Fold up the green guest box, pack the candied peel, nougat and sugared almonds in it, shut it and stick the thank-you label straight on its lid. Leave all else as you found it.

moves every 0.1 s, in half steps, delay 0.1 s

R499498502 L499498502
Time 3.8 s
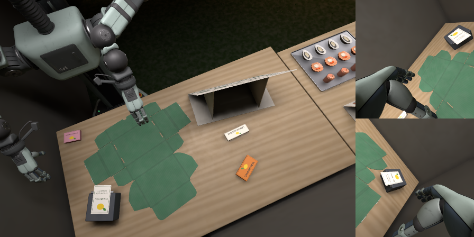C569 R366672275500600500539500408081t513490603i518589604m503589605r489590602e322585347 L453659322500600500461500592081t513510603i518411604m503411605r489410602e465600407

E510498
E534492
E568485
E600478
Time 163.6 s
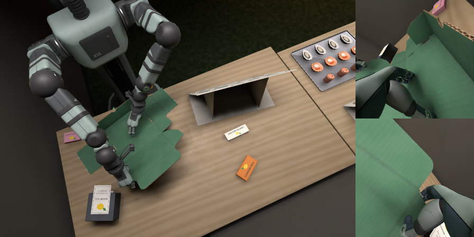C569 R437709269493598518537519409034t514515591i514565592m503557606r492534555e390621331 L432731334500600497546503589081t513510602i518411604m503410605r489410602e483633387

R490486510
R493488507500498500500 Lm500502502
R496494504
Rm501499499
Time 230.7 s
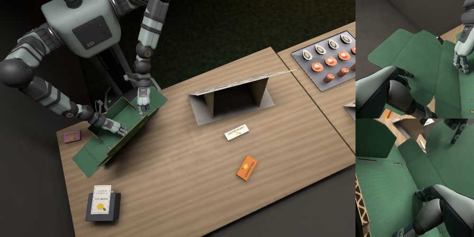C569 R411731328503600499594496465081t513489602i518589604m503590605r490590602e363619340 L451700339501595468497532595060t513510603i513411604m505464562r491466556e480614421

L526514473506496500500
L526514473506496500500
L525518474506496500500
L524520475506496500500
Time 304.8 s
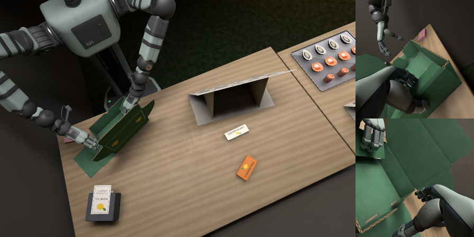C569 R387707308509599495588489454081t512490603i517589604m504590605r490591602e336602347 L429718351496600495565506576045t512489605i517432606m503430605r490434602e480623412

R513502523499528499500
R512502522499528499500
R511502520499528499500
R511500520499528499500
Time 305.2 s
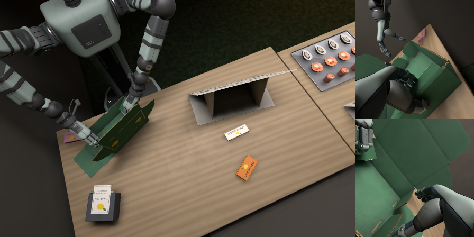C569 R390707313509599491575487435081t512490603i517589604m504590605r490591602e341600349 L429718351496600495565506576045t512489605i517432606m503430605r490434602e480623412

R509502522499528499500
R509502519499524499500 Lt499494499m500504499r500501500
R506502516500518500500
R504500510499510501500
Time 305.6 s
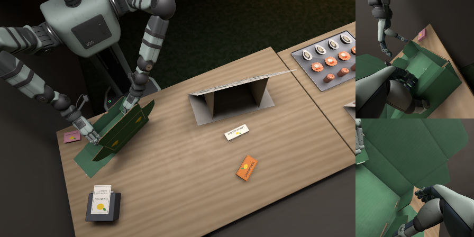C569 R392708316509599489561486422081t512490603i517589604m504590605r490591602e350598352 L429718351496600495565506576045t512489605i517432606m503430605r490434602e480623412

hold
hold
hold
Rt500499500i500501500
Rt500494498i500507497m500504499r499501500
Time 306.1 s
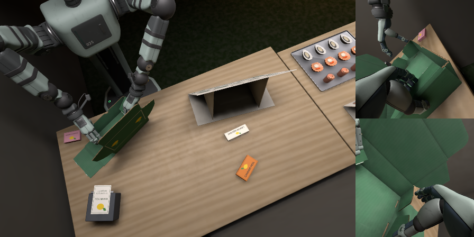C569 R392708317508599488559486420081t512490603i517589604m504590605r490591602e354597353 L429719351496600495565506576045t512489604i517432606m503431605r490434602e480623412

Rt500487493i500514492m500511494r499507496
Rt499483489i500517488m500517489r500511493
Rt499485488i500515488m500516488r500518487
Rt499490491m500511491r500514490
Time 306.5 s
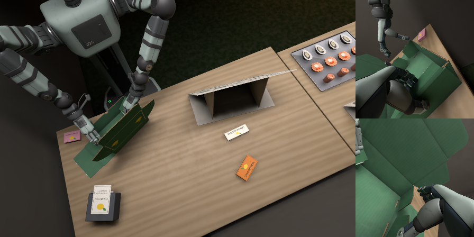C569 R392708317508599488559486420081t512476596i517603597m504602598r489598597e354597353 L429719351496600495565506576045t512489604i517432606m503431605r490434602e480623412

Rm500506495r500509493
Rt501498498r500504497
hold
Rr500501499 L500498503500500500500
hold
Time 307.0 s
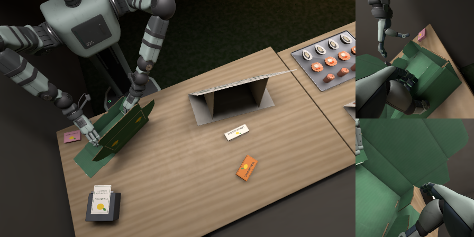C569 R392708317508599488559486420081t512469589i518610590m503611591r489611588e354597353 L429719351496600495565506576045t512489604i517432606m503431605r490434602e480623412

hold
hold
R498504504500498500500 L500502503t500496500i500502500m500502500
R500510506501496499500 L500504503501500499500t500499500i500501500m500501500
R498518507501494499500 L500502503t500501500i500499500m500499500r500499500
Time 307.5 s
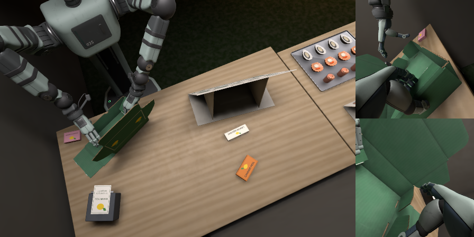C569 R392708317508599488559486421081t513469589i518610590m503611591r489611588e354597353 L429718351496600495565506576044t512489604i517432606m503431604r490435602e480623412

R498522507501492501500
R500524506501492501500 L498500504t500501500i500499500m500498500r500498500
R503524506 L498498504t500501500i500499500r500498500
R501524504500496500500 L497498503i500499500
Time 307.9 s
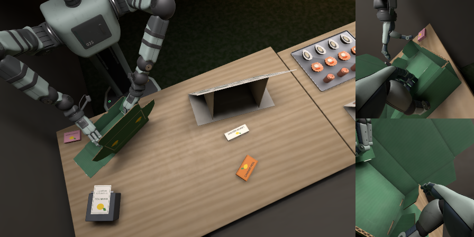C569 R392713318508599490563487424081t513469589i518610590m503611591r489611588e352601349 L429718351497600495565506576047t512490604i517431606m503430604r490434602e479623412

R501522504 L497496503t500501500
R500518503
R501514501 L499496501m500501500
R500512500 L500498500501500499500
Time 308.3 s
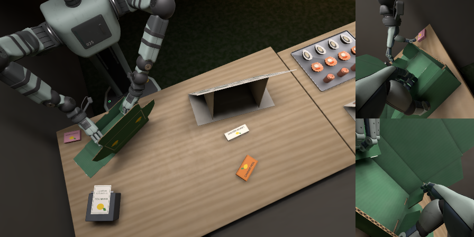C569 R393717319508599491564487425081t512469589i518610590m503611591r489611588e353605346 L429718352497600496565505576049t512491604i517430606m503429604r490432602e479623412

Rt501500500
Lm500501500
hold
Lm500501500
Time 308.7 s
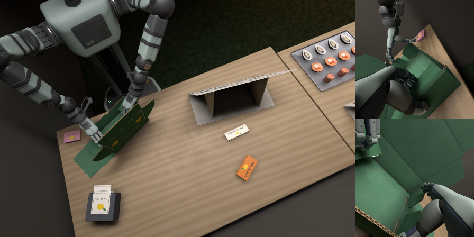C569 R393717319507599492565489424081t512469589i518610590m503611591r489611588e353605346 L429718352497600496565505576049t512491604i517430606m503430604r490432602e479622412

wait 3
R500510500497500497500t501501501 L501500501m500501500
hold
Lm500502500
R500510503
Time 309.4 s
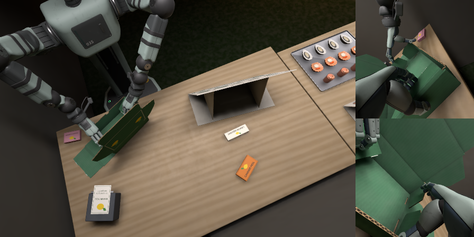C569 R393717318507599492565489424081t513469589i518610590m503611591r489611588e354605346 L429718352497600496565505576049t512491604i517430606m503430604r490432602e479622412

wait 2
R501510501
R503508500499500499500
R503506500
R504504499499500499500
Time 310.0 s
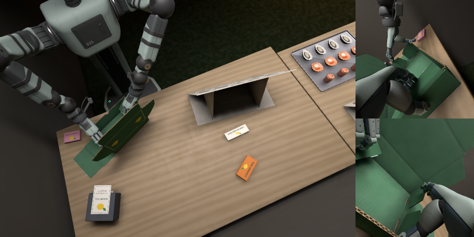C569 R393717318507600493565490424081t513469589i518610590m503611591r489611588e354605346 L429718352497600496565505576048t512491604i517430606m503431604r490432602e479622412

R504504499
R504504499500502500500
R503504500
Rt501500500 L501500501
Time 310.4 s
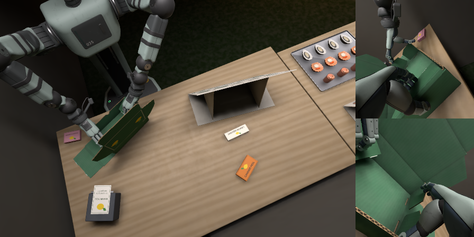C569 R394717318506600494565492424081t513469589i518610590m503611591r489611588e355604347 L429718351497600496565505576048t512491604i517430606m503431604r490432602e479622412

hold
hold
Ri501494506m500494507r499494507
Rr499493507
Ri501494506m500494507r499492507 Lm500501500
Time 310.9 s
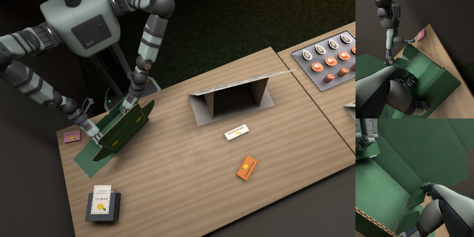C569 R394717318506600494564492424081t513469589i518608592m503609594r489609591e355604347 L429718351497600496565505576048t512491604i517430606m503431604r490432602e479622412

Ri500493506m500491507r500489507
Ri500493505m500490507r501489507
Ri500493505m500489506r501490506
Ri500492504r501494503
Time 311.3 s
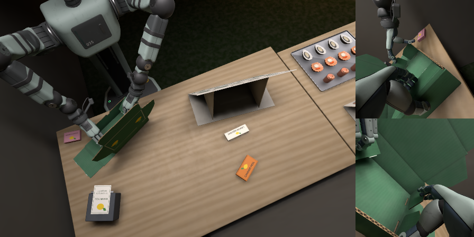C569 R394717318506600494564492424081t513469589i518599599m504598603r489597599e355604347 L429718351497600496565505576048t512491604i517430606m503431604r490432602e479622412

hold
hold
R500488503r500498500
R500472503 Lm500501500
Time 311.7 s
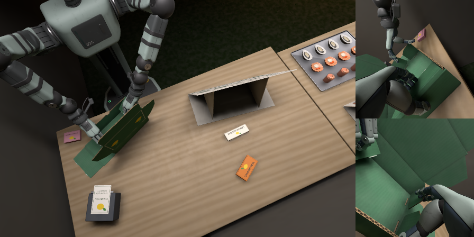C569 R394717318506600494564492424081t513469589i518591604m504593605r489593601e355604347 L429718351497600496565505576048t512491604i517430606m503431604r490432602e479622412

R501460501497494500500r501499500 Lm500500501
R501458499497488500500r500501500
R500500503500500500500
Lm500500499
